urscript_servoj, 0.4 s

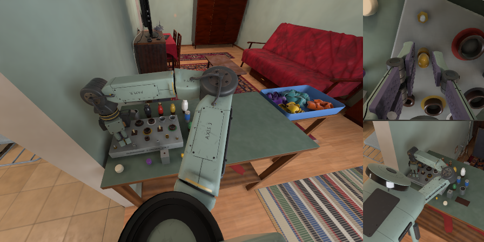R joints 36 111 -86 117 -69 84 151, 607 183 78, 0 0 -100, 94 34 0, 22. Torso joints 618. Base. Camera 236 -15 529, 69 -13 -71, -18 -98 0
servoj([0.6242, 1.9388, -1.4960, 2.0458, -1.2102, 1.4666, 2.6354])
rq_move(209)
set_torso([0.618])
set_base([0.000, 0.000, 0.0000])

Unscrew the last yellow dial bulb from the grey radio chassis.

servoj([0.6244, 1.9381, -1.4956, 2.0451, -1.2105, 1.4665, 2.6331])
rq_move(239)
set_base([0.000, 0.000, 0.0001])
